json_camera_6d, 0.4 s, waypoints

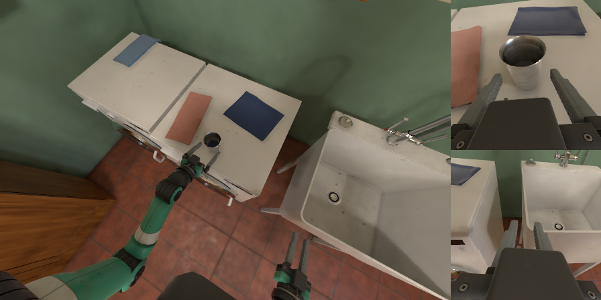R 240 288 481, 52 -55 65, 82 53 -21, 26. L -72 -2 645, 42 -53 74, 87 46 -17, 80. Base. Camera 669, 0 -36 -93
{"right": {"position": [0.240, 0.288, 0.481], "rotation": [0.230, -0.646, -0.728, 0.822, 0.529, -0.210], "gripper": 0.026}, "left": {"position": [-0.072, -0.002, 0.645], "rotation": [0.245, -0.718, -0.651, 0.873, 0.456, -0.174], "gripper": 0.080}, "base": [0.000, 0.000, 0.000]}

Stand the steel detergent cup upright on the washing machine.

{"right": {"position": [0.241, 0.288, 0.481], "rotation": [0.230, -0.645, -0.728, 0.822, 0.529, -0.210], "gripper": 0.026}, "left": {"position": [-0.047, -0.036, 0.677], "rotation": [0.246, -0.719, -0.650, 0.874, 0.455, -0.173], "gripper": 0.080}, "base": [0.000, 0.000, 0.000]}
